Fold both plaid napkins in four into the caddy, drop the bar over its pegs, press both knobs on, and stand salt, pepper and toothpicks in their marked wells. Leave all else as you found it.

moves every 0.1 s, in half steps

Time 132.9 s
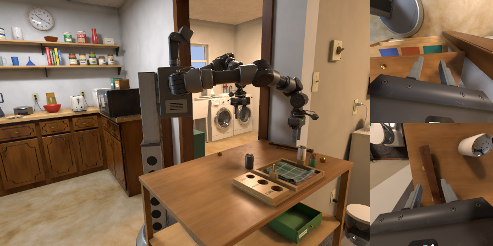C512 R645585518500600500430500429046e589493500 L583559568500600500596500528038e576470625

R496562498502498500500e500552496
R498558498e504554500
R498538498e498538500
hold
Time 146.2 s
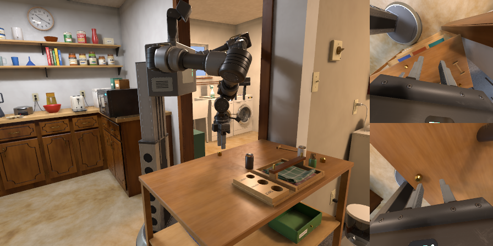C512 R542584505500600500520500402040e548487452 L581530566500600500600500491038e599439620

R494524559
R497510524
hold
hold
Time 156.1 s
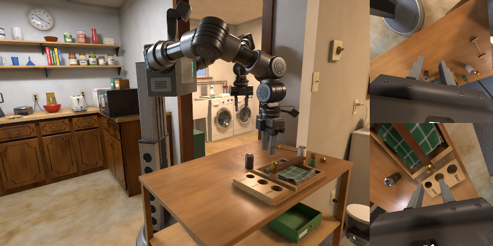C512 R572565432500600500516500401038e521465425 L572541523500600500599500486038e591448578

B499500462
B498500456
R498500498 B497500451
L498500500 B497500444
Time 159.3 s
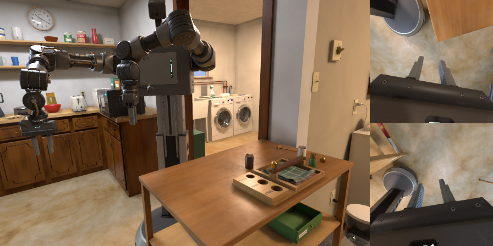C512 R353565452500600500406500465038e335465503 L442541470500600500506500400038e498448462

hold
hold
hold
L547508503
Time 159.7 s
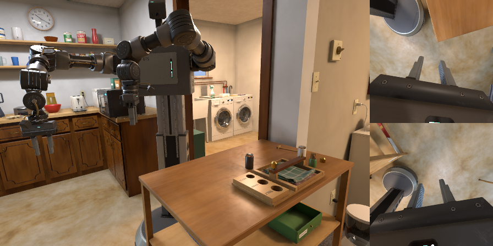C512 R353565452500600500406500465038e335466503 L443541470500600500506500400038e498448462

L593514504
L621518503
L623518503e604508477
L621520505e605508483
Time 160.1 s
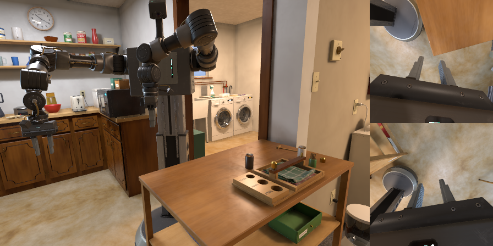C512 R353565452500600500406500465038e335466503 L463544471500600500506500400038e517450457

L617520506e607508489
L615520506e608510495
L617520506e609510503
L621518505
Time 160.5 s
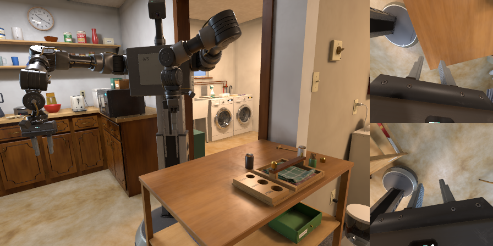C512 R353565452500600500406500465038e335466503 L489549473500600500506500400038e539452456

L621518503
L619518504
L617520506
L617520506
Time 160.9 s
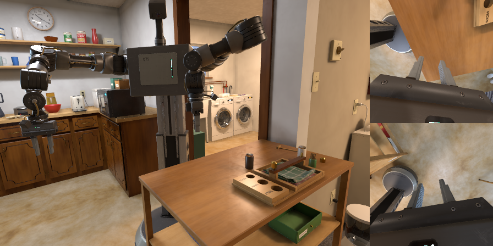C512 R353565452500600500406500465038e335466503 L513552474500600500506500400038e564456461

L617518506e623518555
L619520506e624518567
L619518506e621520580
L619520506e616528590
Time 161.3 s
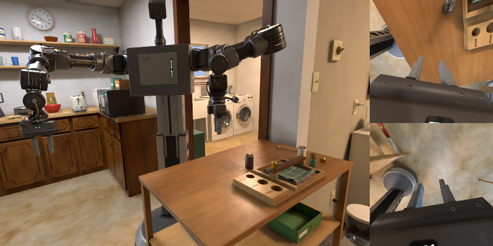C512 R353565452500600500406500465038e335466503 L534556475500600500506500400038e589460475

L617518504e609526599
L619518506e598526606
L619518506e588528611
L617518506e574524609
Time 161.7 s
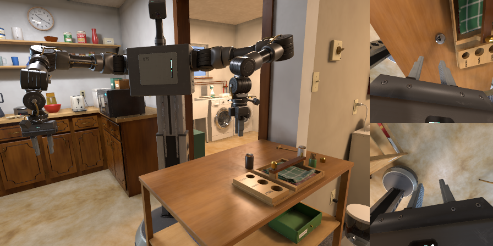C512 R353565452500600500406500465038e335466503 L558559476500600500506500400038e609466497

L617520506
L617520504
L619520504
L619518504
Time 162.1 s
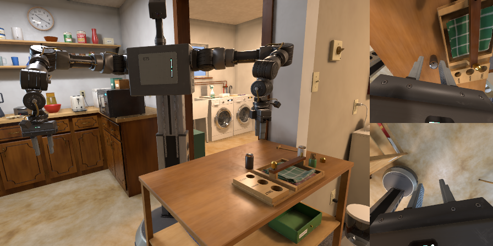C512 R353565452500600500406500465038e335465503 L585564477499600501506501400038e620471518

L617518504
L617518504
L617518504
L619518502
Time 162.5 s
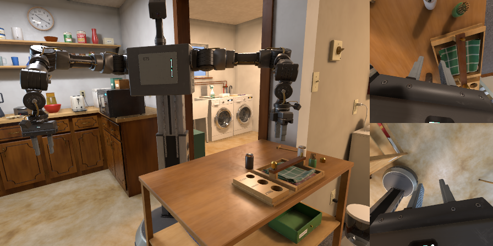C512 R353565452500600500406500465038e335465503 L605567479499600500506500400038e623475531

L619520502
L619518502
L617518502
L617520502
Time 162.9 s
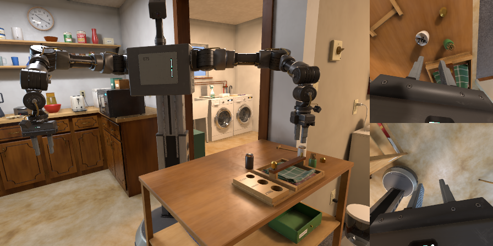C512 R353565452500600500406500465038e335465503 L632572480499600500506500400038e624476534

L615526500
L608542499
L598556498
L578560498e479530430
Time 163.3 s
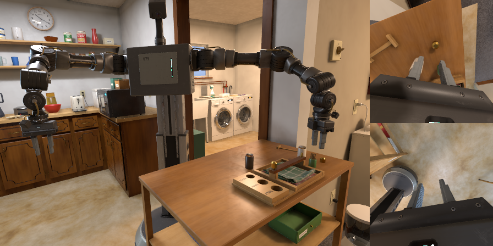C512 R353565452500600500406500465038e335465503 L651579481499600500506500400038e621476524

L556554498
L528536499
hold
L498502498
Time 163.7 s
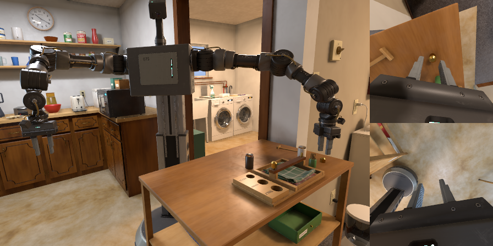C512 R353565452500600500406500465038e335466503 L659587481500600500506500400038e619481516

hold
hold
L500502498
L500504498
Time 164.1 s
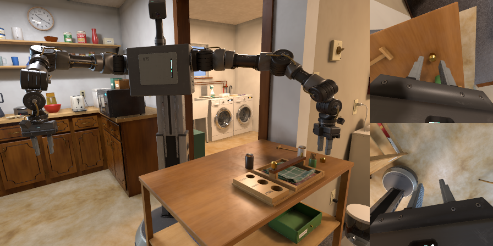C512 R353565452500600500406500465038e335466503 L659587481500600500506500400038e619481516

L495520494
L493540489
L493552491
L496550496
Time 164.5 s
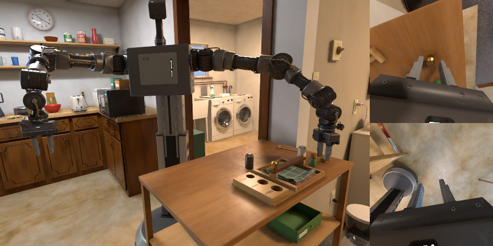C512 R353565452500600500406500465038e335466503 L657595479500600500506500400038e616486512

L498532500
hold
hold
L500498500500500500462
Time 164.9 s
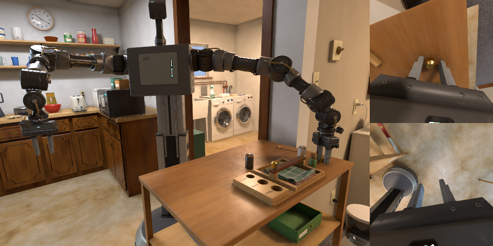C512 R353565452500600500406500465038e335466503 L657598479500600500506500400038e615489511

hold
hold
hold
hold
L500500502
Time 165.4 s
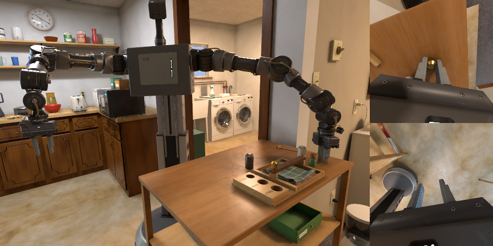C512 R353565452500600500406500465038e335466503 L657597479500600500506500400021e615489511

hold
hold
hold
L500468500
L496438498
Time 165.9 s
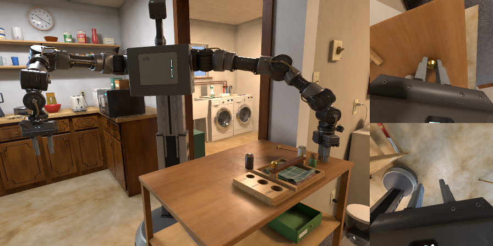C512 R353565452500600500406500465038e335466503 L658594479500600500506500400021e616487512

L483420492
L466424485
L449434475
L434448467
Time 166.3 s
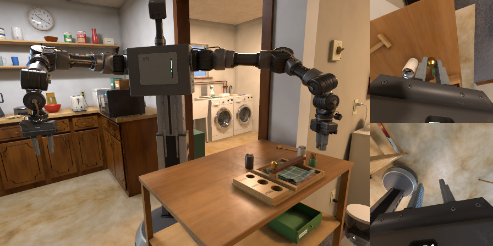C512 R353565452500600500406500465038e335466503 L650579476500600500506500400021e620478519

L415460457
L402466450
L394470447
L396478447
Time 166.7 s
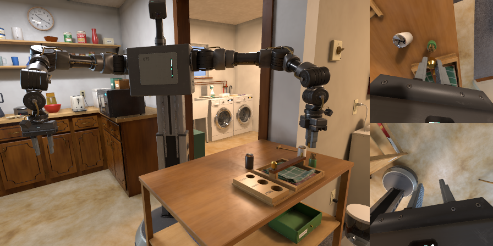C512 R353565452500600500406500465038e335466503 L631573466500600500506500400021e620475519

L417502458
L445522472
L475524489
hold
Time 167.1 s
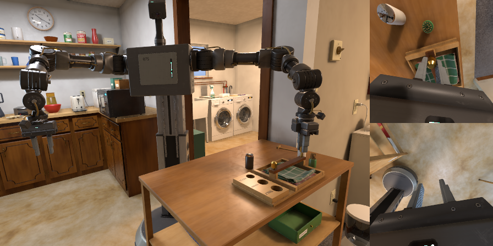C512 R353565452500600500406500465038e335466503 L621576460500600501506501400021e618476513

hold
hold
hold
hold
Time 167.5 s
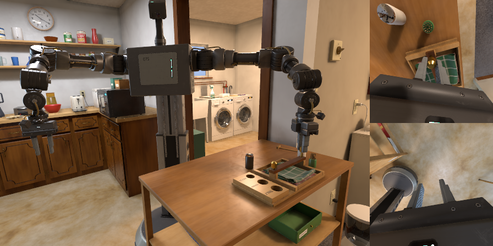C512 R353565452500600500406500465038e335466503 L621576461500600500506500400021e618476513

L500502502
L500506504
L500512504
L500518502
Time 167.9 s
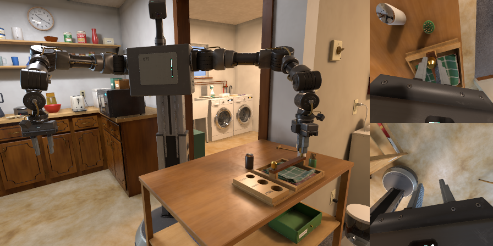C512 R353565452500600500406500465038e335466503 L621577461500600500506500400021e618477513

L500522500
L500522500
L500520498
L500520500
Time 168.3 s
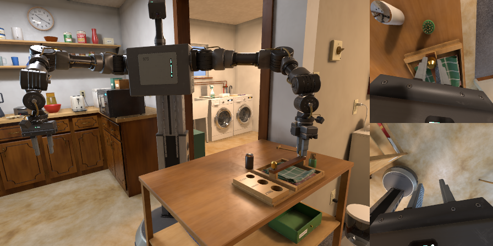C512 R353565453500600500406500465038e335466503 L621580461500600500506500400021e617478512

L500522500
hold
hold
L500518500500500502500
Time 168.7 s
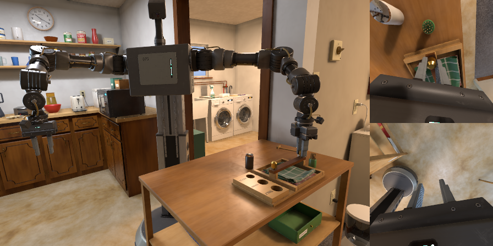C512 R353565453500600500406500465038e335466503 L621581461500600500506500400021e617478512

hold
hold
L500506500
L500498500
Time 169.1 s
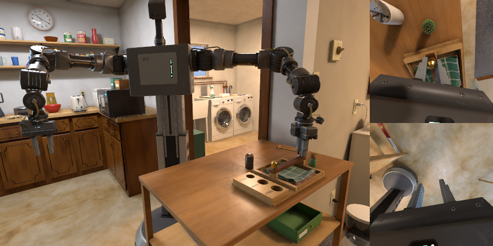C512 R353565453500600500406500465038e335466503 L621581461500600500506500400021e617478512

L500496500
L500494500
hold
hold
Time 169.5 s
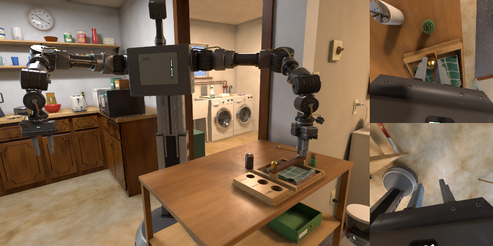C512 R353565452500600500406500465038e335466503 L621580461500600500506500400021e617478513

hold
L500498500500500500517
hold
hold
hold
